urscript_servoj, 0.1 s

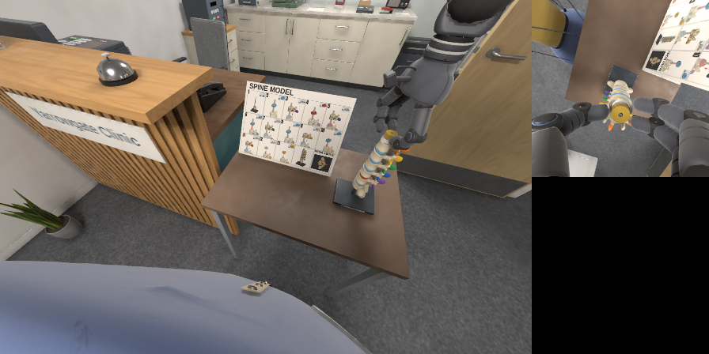R joints 138 30 -115 123 -70 35 157, 594 -100 283, -1 -1 -100, 93 38 -1, 33, tips 0 -28 159, 15 27 161, -15 26 160. Torso joints 525. Base. Camera 124 28 575, 57 27 -78, 43 -90 0
servoj([2.4062, 0.5309, -2.0043, 2.1417, -1.2133, 0.6099, 2.7449])
rq_move(200)
set_thumb([0.000, -0.028, 0.159])
set_index([0.015, 0.027, 0.161])
set_middle([-0.015, 0.026, 0.160])
set_torso([0.525])
set_base([0.000, 0.000, 0.0000])

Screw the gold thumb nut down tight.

servoj([2.4076, 0.5316, -2.0086, 2.1397, -1.2118, 0.6103, 2.6346])
rq_move(201)
set_thumb([0.000, -0.029, 0.159])
set_index([0.015, 0.028, 0.161])
set_base([0.000, 0.000, -0.0002])
